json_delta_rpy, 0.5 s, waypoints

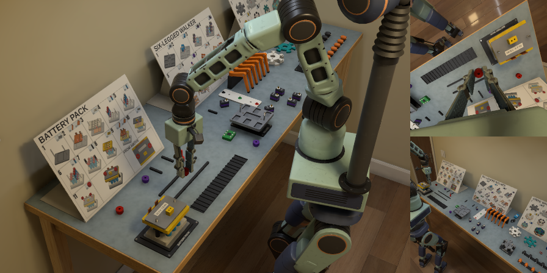R 406 172 156, 0 -1 -100, 49 87 0, 23. Base. Camera 46 1272 1173, 21 -76 -61, -96 -27 1

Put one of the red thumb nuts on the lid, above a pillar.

{"arm": {"position": {"x": 8.5, "y": 75.7, "z": -20.1}, "rotation": {"roll": 0.2, "pitch": -0.1, "yaw": 13.3}, "grip": 0.09}, "base": {"forward": -0.2, "left": -0.1, "turn_left": 0.0}}
